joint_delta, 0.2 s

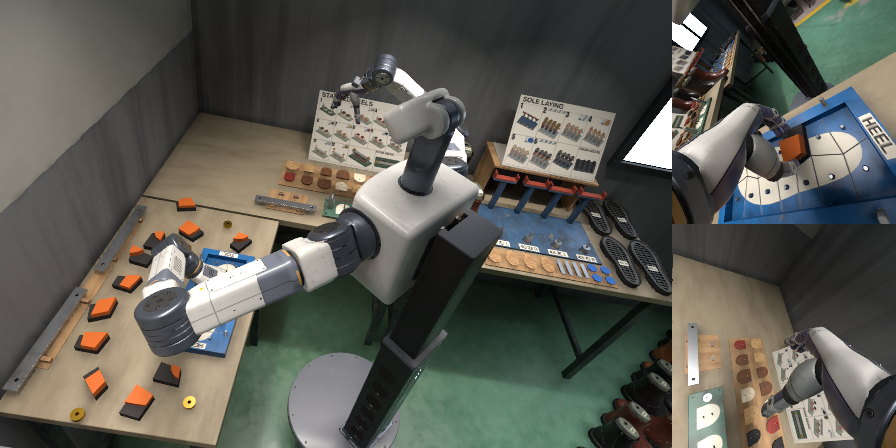R joints 72 62 -43 112 -112 95 -141, 538 -317 377, 0 0 -100, 100 0 0, 96, tips 15 -12 123, 21 106 124, 4 106 125, -13 107 122, -28 104 102. L joints 56 75 -83 104 113 -77 -113, 341 343 55, 1 -2 -100, 67 75 -1, 47, tips 15 -16 124, 24 -78 125, 6 -77 125, -10 -41 66, -22 -39 59. Torso joints 759. Camera -276 712 1066, 43 -59 -68, -70 -70 16

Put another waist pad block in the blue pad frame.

R500499500500500500500500 L509521514506521497525499t500500500i500500500m500500500r500500500l500500500
